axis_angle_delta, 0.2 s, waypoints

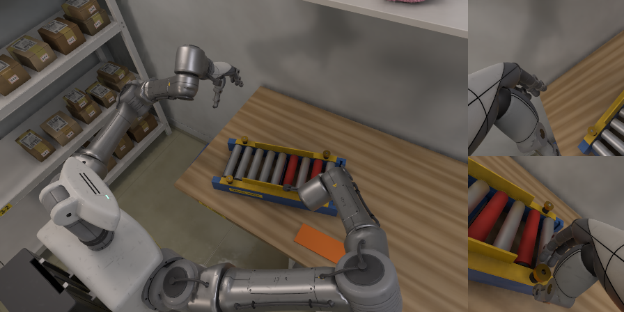R 587 -319 98, -1 1 -100, 100 8 -1, 37, tips 14 24 134, 26 77 135, 7 77 135, -11 43 71. L 640 67 348, 0 0 -100, -100 0 0, 104, tips 9 10 133, 25 -112 135, 7 -113 135, -11 -113 131. Base. Camera 59 -505 1103, 41 43 -80, 59 -80 -12

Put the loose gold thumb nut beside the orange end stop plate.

right position: 0.1 0.0 0.2; rotation: -0.01 0.00 -1.00 42.3; gripper: 3.7; thumb: -0.1 0.0 0.0; index: 0.0 -0.1 0.0; middle: 0.0 0.0 0.0; ring: 0.0 0.0 -0.1
left position: 0.0 0.0 0.0; rotation: -0.84 -0.51 -0.17 0.1
base: 0.0 0.0 0.0
